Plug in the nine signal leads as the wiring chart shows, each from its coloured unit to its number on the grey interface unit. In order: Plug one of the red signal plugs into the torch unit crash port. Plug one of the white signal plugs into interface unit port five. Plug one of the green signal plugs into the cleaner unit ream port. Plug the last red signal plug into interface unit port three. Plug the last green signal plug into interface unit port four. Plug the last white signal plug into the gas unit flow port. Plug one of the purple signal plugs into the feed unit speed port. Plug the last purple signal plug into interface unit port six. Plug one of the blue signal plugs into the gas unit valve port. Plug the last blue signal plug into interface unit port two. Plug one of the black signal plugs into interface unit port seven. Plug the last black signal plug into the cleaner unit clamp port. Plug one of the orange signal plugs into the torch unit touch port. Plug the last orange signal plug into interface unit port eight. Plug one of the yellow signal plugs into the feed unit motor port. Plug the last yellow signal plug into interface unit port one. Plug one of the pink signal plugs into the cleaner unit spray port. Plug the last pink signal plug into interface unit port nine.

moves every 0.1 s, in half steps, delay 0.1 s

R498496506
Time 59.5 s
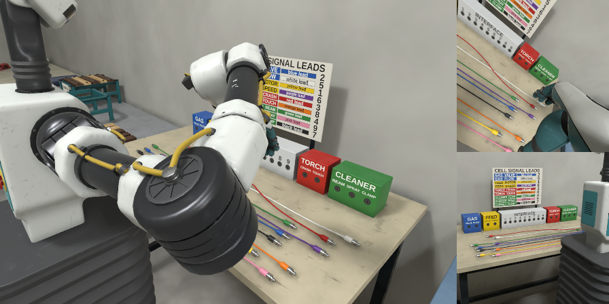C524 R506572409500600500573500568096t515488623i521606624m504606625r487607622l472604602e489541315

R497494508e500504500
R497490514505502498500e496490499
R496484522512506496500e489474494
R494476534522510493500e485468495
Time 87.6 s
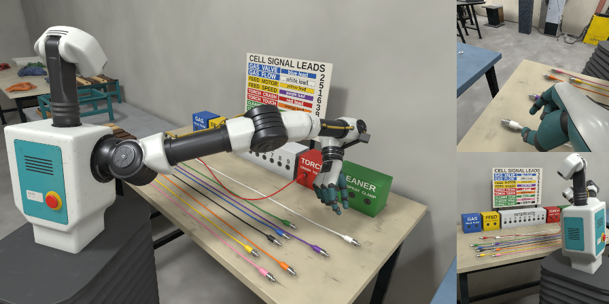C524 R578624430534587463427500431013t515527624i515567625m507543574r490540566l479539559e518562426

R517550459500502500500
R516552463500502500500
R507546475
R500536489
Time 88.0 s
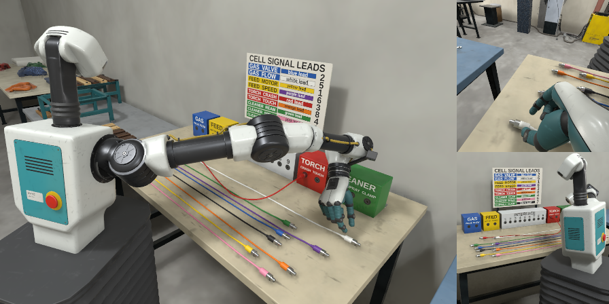C524 R582635423534586462426499432013t515527624i515567625m507543574r490540566l479539559e519568426

R496526494
R495520496
R494516498
R494512498
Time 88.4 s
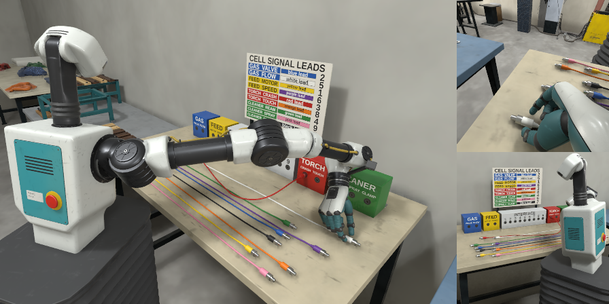C524 R582641423534586463426499433013t515527624i515567625m507543574r490540566l479539559e519571427

R496504499
hold
hold
hold
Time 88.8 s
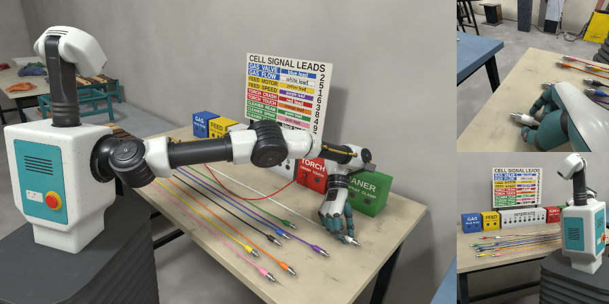C524 R582641423534586463426500432013t516528624i515567625m507543574r490540566l479539559e519572428

Rt499504499i500495499m500500499
Rt500510498i501489498m500500497r500500497l500500498
Rt501517495i503483495
Rt501518494i503483494m500500497r500500497l501500497
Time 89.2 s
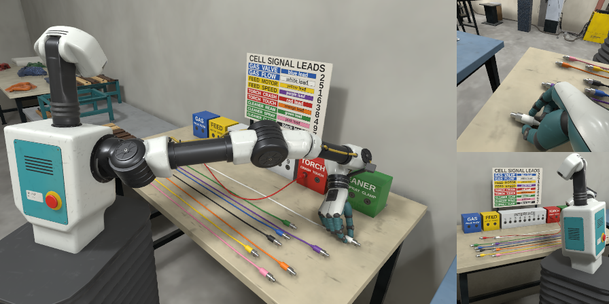C524 R582642423534586463426500432003t516534623i516560624m507543572r490540564l479539558e519572428

Rt500511497i501490497m500500497r500500497
Rt499504499i500496499m500500497l501501498
Ri500497499m500500497r500500497l500500498
R494496498t500504499m500500497r500500497l500500498
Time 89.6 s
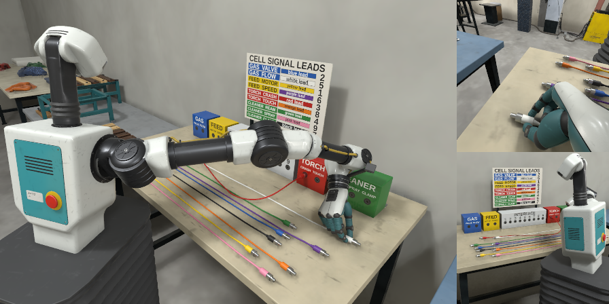C524 R582642423534586463426500432003t516534623i516560624m507543568r490540561l479540555e519572428

Rt500506499i501495499m500500497l500500498
Rm500500497r500501497l500501498
R494494498i501494499m500500497l500501498
Rt500508498i501491497m500501498
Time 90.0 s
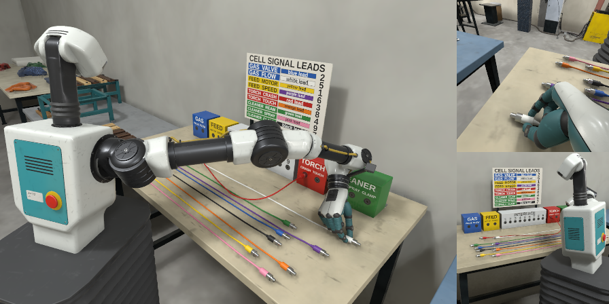C524 R582641423534586463426500432003t516534623i516560625m507543565r490540558l478541552e519572428

R495494496i501492497r500501499l500501499
R494492498t500505498i500495498m500501499l500501499
Rt500507498i500494498r500501499
R494494498i501494498r500502499
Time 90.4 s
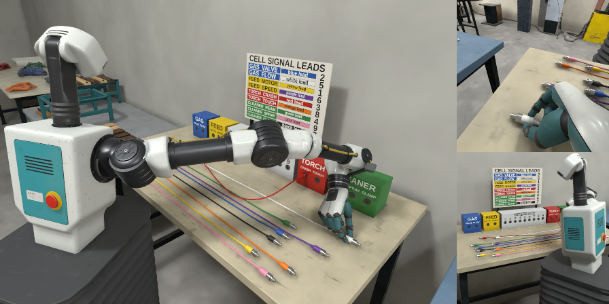C524 R582641423534586463426500432004t516534623i516560624m507545563r490541557l478542551e519571428

hold
hold
hold
hold
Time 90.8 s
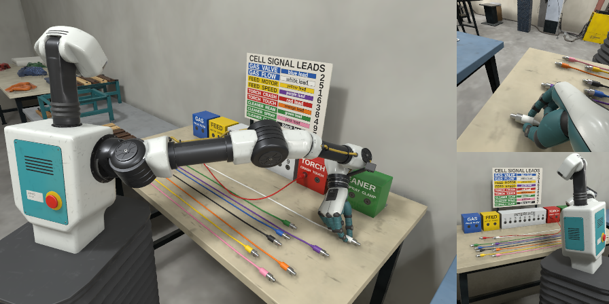C524 R582641423534586463426500432003t516534623i516560624m507545563r490543556l478542551e519571428

R493494495
hold
hold
hold
R494476500
